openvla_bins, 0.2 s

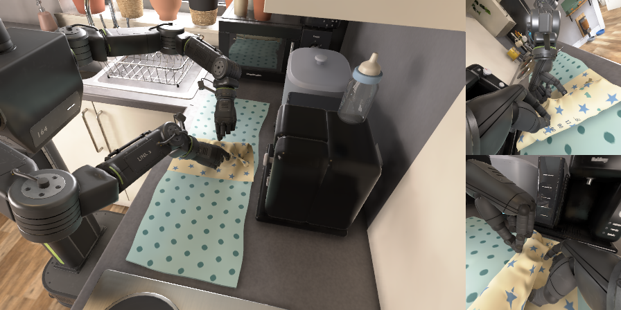R -56 5 846, 7 24 97, 98 16 -11, 39, tips 12 6 104, 13 79 104, 6 36 62, -8 34 55, -18 33 50. L -40 -54 855, -6 81 58, -1 -59 81, 0, tips 10 -36 104, 14 -41 105, 5 -38 53, -8 -36 47, -18 -35 42. Camera 615, 3 -72 -69

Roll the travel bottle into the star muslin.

128 129 129 128 128 128 111 128 130 128 128 125 128 128 128 128 128 128 128 128 128 128 128 128 128 128 128 128 0 128 128 128 128 128 128 128 128 128 128 128 128 128 128 128
